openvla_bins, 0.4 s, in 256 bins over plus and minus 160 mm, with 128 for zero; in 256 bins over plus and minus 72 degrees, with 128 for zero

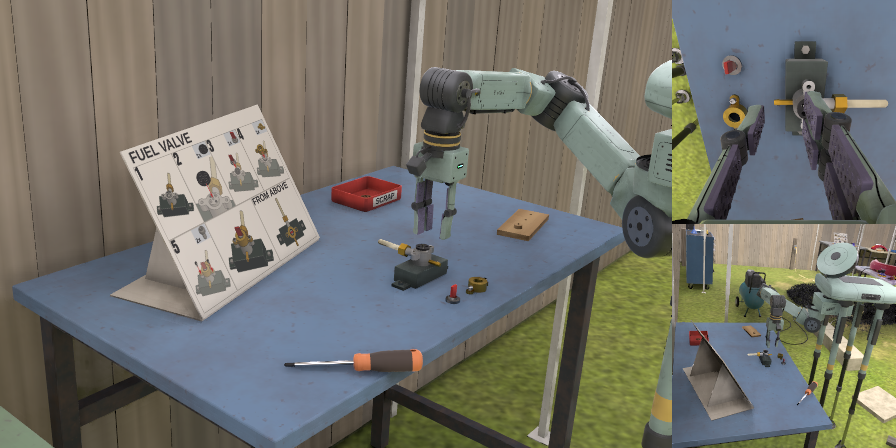R 177 2 1478, -4 94 35, -75 -26 61, 36. Base. Camera 631, 3 -94 -35

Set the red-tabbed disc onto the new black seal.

143 150 103 128 127 128 54 128 128 128
